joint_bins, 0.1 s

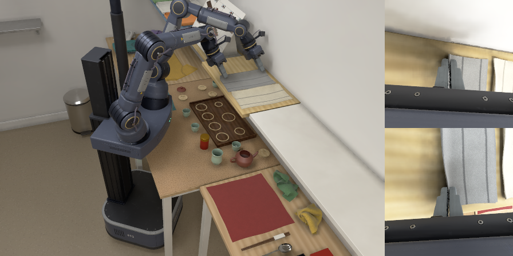R joints -54 35 5 80 -40 68 30, 433 134 1224, 50 3 -87, 56 -78 29, 2. L joints -7 17 -4 82 -19 47 47, 597 255 1223, 57 -6 -82, 53 -74 42, 2. Torso joints 594. Base. Camera 608 -1157 1993, -18 74 -65, 96 27 3

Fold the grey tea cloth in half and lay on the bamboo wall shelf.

128 128 128 127 128 129 128 40 129 128 128 127 129 129 127 40 128 128 128 128
